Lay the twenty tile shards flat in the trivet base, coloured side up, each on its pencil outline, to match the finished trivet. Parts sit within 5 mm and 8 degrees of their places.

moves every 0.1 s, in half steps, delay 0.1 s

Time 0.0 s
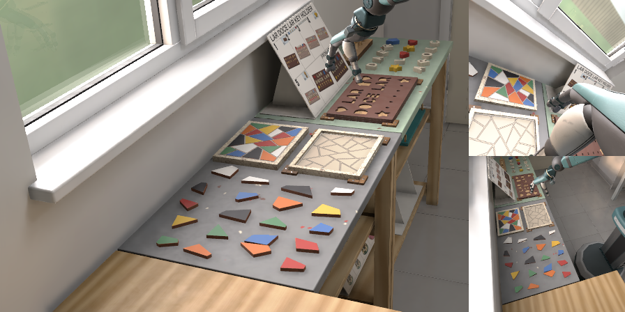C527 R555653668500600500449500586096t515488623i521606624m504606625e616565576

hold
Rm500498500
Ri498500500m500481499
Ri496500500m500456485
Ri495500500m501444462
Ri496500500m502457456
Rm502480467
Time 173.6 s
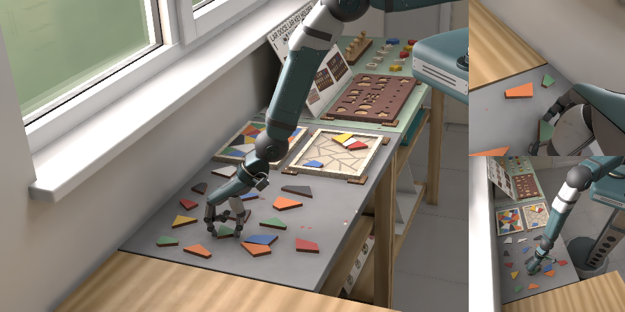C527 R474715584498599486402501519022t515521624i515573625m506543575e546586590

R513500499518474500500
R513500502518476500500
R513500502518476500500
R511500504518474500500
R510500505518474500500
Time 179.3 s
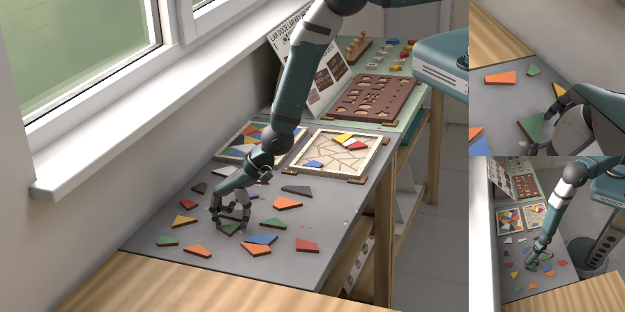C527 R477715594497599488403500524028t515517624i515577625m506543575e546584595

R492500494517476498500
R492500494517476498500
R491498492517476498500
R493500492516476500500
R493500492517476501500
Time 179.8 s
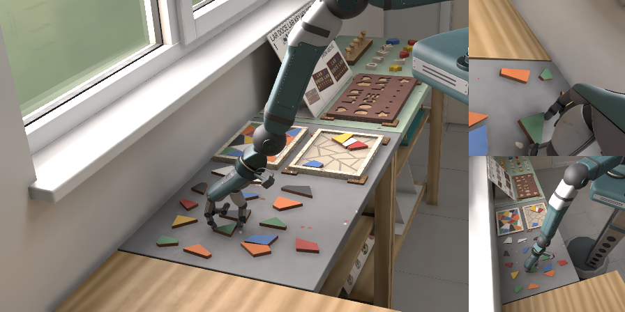C527 R475715593500600503400500500028t515517624i515577625m506543575e546585593

R492500491517476501500
R492498491517476504500
R492498491517476504500
R493500492517478504500
R493500492514480504500
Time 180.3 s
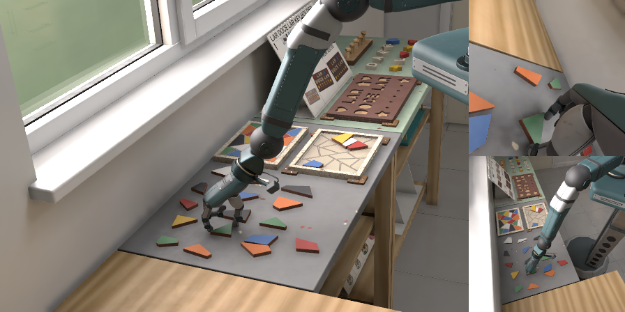C527 R472715592496598519403500477028t515517624i515577625m506543575e546586591

R495500494510486502500
R497500497507492502500
R499500498
hold
R502500499500500500500
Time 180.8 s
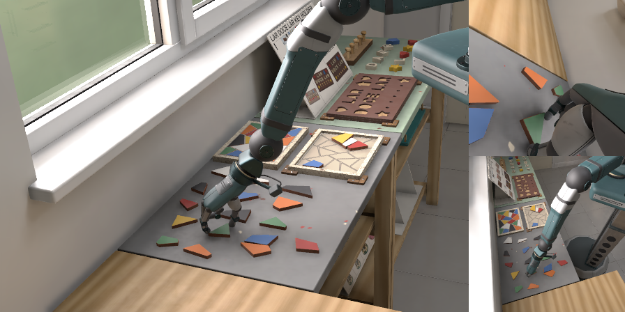C527 R471715591491596526406500466028t515517624i515577625m506543575e546587590

hold
R500498500
R500494500
R500488500
R500484500
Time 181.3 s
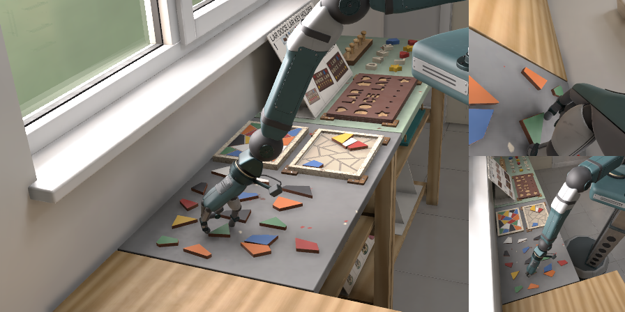C527 R471714591491596526406500466028t515517624i515577625m506543575e546587590

R498482501
R500488500
hold
hold
hold
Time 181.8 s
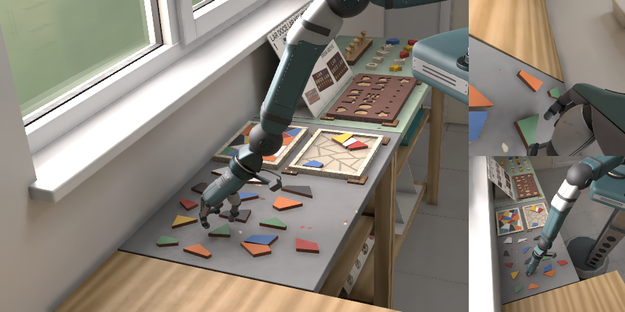C527 R471711591491596526406500466028t515517624i515577625m506543575e546584590

Rt500499500i500502500
Rt500493501i500509501
Rt500483501i500519501
Rt500476499i500523499
Rt501477498i501519498
hold
Ri500505499
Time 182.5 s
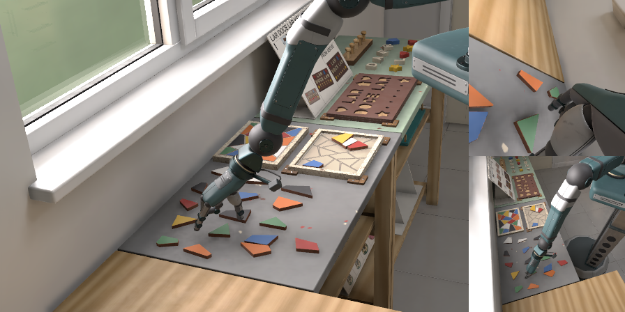C527 R471711591491596526406500466067t515492624i515603624m506543575e546584590

hold
hold
hold
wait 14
R499500498496506498500t499507502i500494502
R495500497490512498500t499516501i500482498
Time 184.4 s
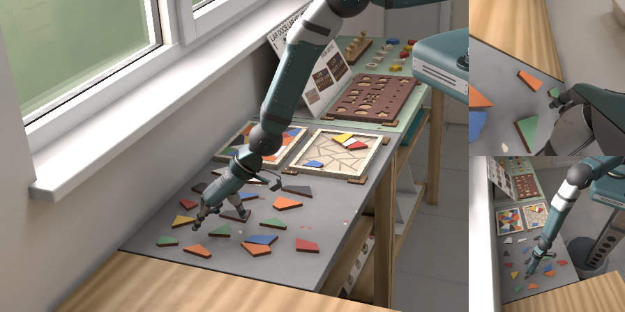C527 R471711591491596526406500466072t516487623i515606624m506543575e546584590

R492502494489514496500t500516500i500483498
R495504494489512496500t500511497i500488494
R498508494t500508493i500494493
R500512497497502500500t500505493i500495492
R500512500i500496493
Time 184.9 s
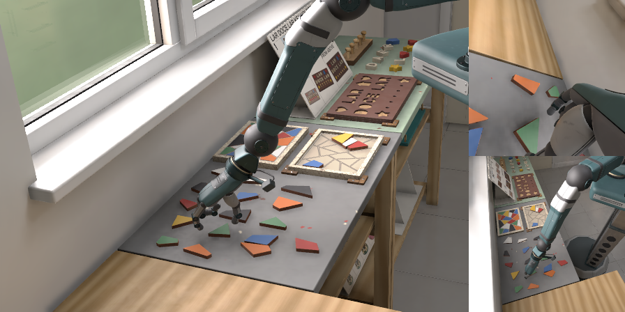C527 R470712589495598519403500476044t515506622i515586620m506543575e546586590

R500510500t500504493
Rt500506498i500496500m500500499
R500502500t500502496i500500499
Ri500501500
Ri500502499
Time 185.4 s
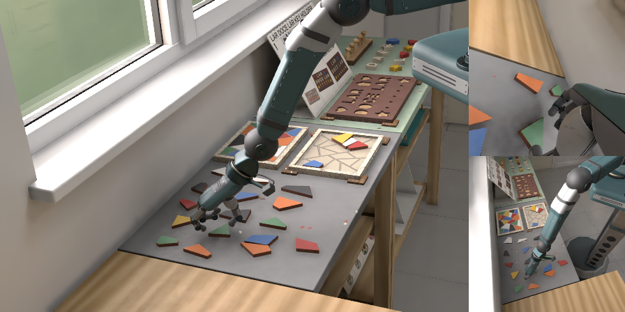C527 R469715589495598519403500476033t515513614i515580614m506543574e546588590

R500500500m500500501
R502504499501498502500
R500506497
R500508497502498499500
R500508500
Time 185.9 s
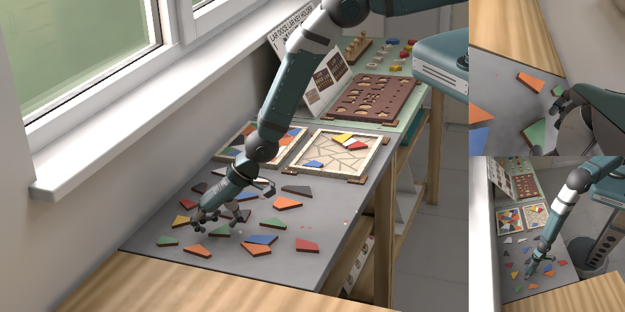C527 R469716589495598519403500475035t515512612i515582613m506543575e546589590

R500508500
R500506500
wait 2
Rt500501498i500499499
Rt500503500i500497500m500500498
R500500500t500501498i500499498m500500499
R501502502t500502500i500498500
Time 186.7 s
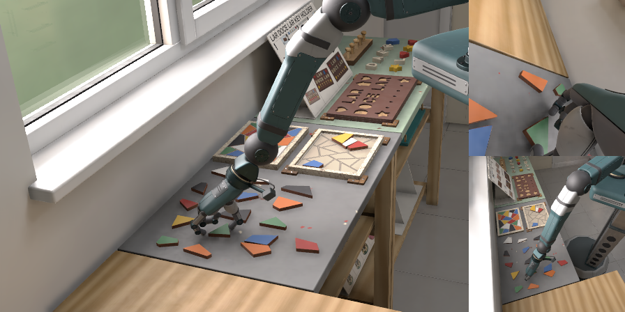C527 R469717588495598520403501474033t516513611i515580612m506543574e546591590

R501504502t500503500i501498500m500500497
Rt500500499i500500499m500500501
R500502500t500499499
R500504500t500499500i499500500m500500502
Rt500502500i500498500m500500498
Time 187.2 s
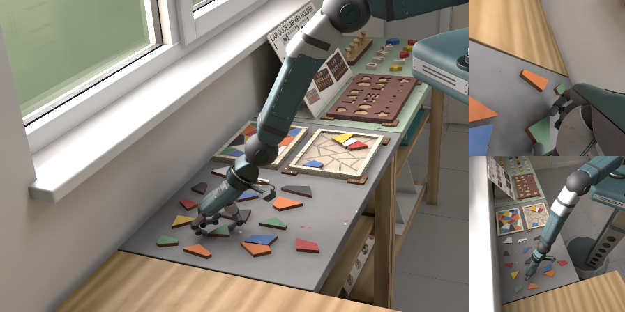C527 R469718589495598520403501474032t515514610i515579610m506543574e546591590

R501502502t500500499i500501499m500501500
Ri500501499m500500501
R500502500t500499499i500502499
R502502499t501504497i501496497
R502504499t501505497
Ri501495498
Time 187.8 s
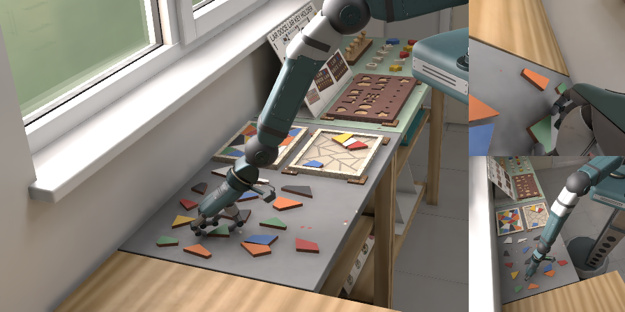C527 R469719589495598520403501474032t516514609i515580609m506543575e546592590

R501502502t500500501i500499501m500500499
R500502503t499501501i500498501m500500497
R498504501t500503499i500497499
R500500500t500504498m500500497
Rt501504498i501497499m500500497
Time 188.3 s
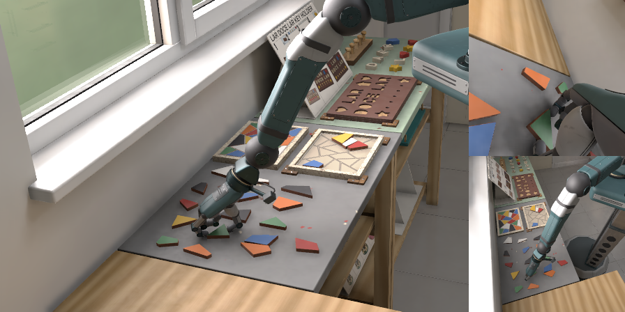C527 R469719589495598520403500475027t516518608i516576608m506543572e546593590

Rm500500497
Ri500498500m500500497
Rt500501500m500500497
Rt500501500
Rt500501500i500499500m500501499
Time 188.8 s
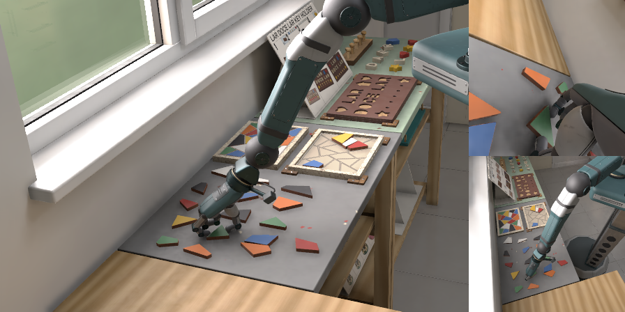C527 R469719589495598520403501475021t517522606i517572607m506543568e546593590

Rt500499500i500501500m500500501
Rt500496501i500503501m500500505
Rt499495501i499505501m500500506
Rm500500506
hold
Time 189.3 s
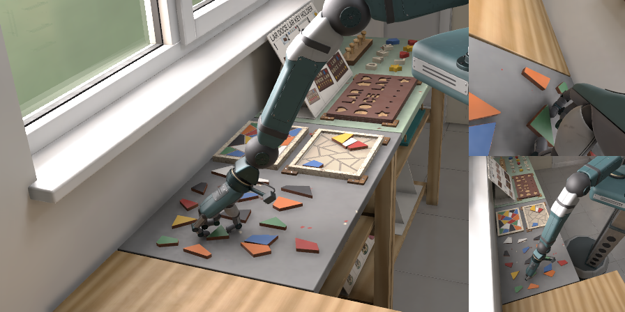C527 R469719589495598520403501475024t516519607i517574608m506543571e546593590

Rt500499500
R500496500
R500490500
R500482500
R502476499
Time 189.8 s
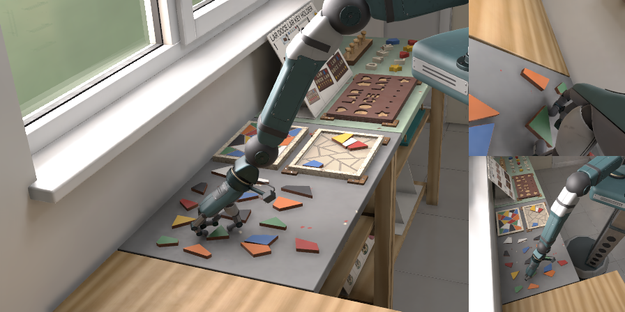C527 R469718589495598520403500475028t516517607i516577608m506544574e546592590

R500472500
R500474500
R500480500
R501488502
hold
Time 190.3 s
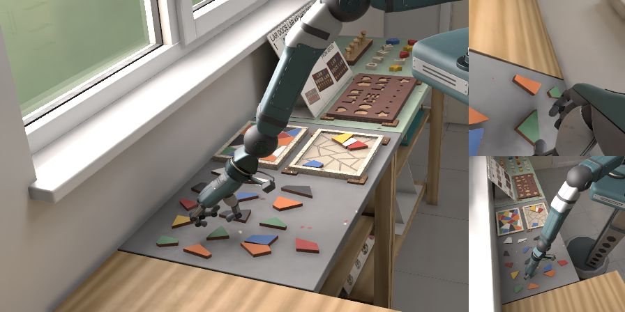C527 R469712589495598520403500474028t516517607i516577608m506544574e546585590

R500498500
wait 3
Rt501498505i499504506
Rt502490513i498513514
Rt500480516i499523515
Rt499475512i501521510
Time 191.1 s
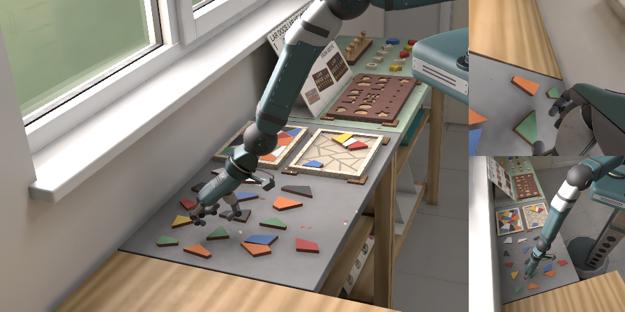C527 R469711589495598520403501474033t517514612i515582615m506544574e546585590

Rt501480504
Rt500490500i501506499
Rt498496499
hold
hold
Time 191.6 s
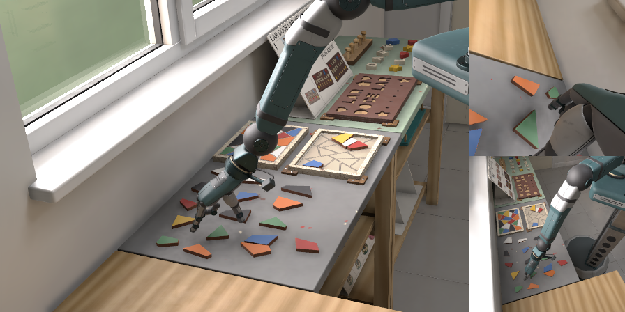C527 R469711589495598520403501474069t517489623i515602625m506544574e546585590

Rt500499500
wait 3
R505498496503496500500t500505501i500495500
R508498491507490502500t500512501i500489500
R510498484511484504500
R513498478512480505500t500513500
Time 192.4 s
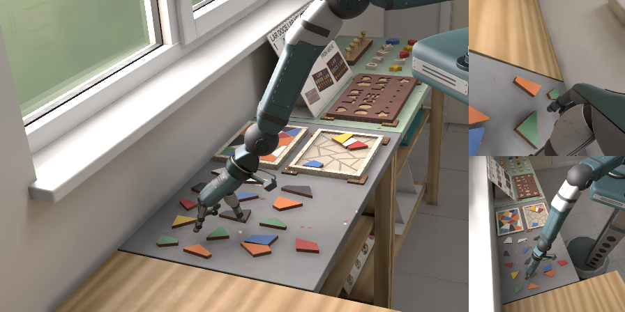C527 R470711588494597522404501471062t516493624i515595627m506544574e546584589

R513500478512480505500t500512500i500493499
R514504480512480505500t500513500i500488500
R511506482511484504500t500513500i500487500
R508506488508488503500t500501500i500498500
R505504493t500510499i500491499m500500499
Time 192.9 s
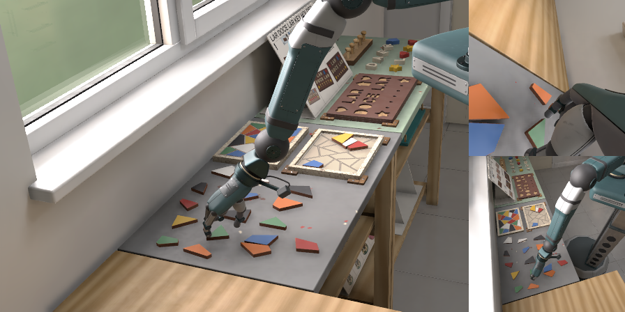C527 R473712583485594531411501454035t516512624i515580625m506544574e546583585

R503500497t500502500i500496500m499500500
R502498499500500500500
Rt500502500i500497500m500500501
R500500500t501516498i502484497m501500498
R499504498t500505500i500495500m501500500
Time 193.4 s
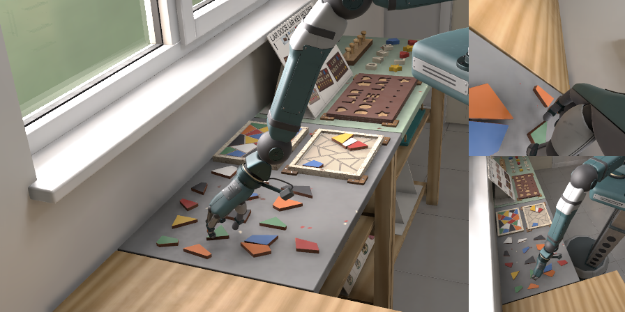C527 R474712582483593532412501452027t515517624i516574625m506543574e546583585

R499508496t499499501i499504501
R500510494t499493501
R502510499
R500508500
R500504500500500500500
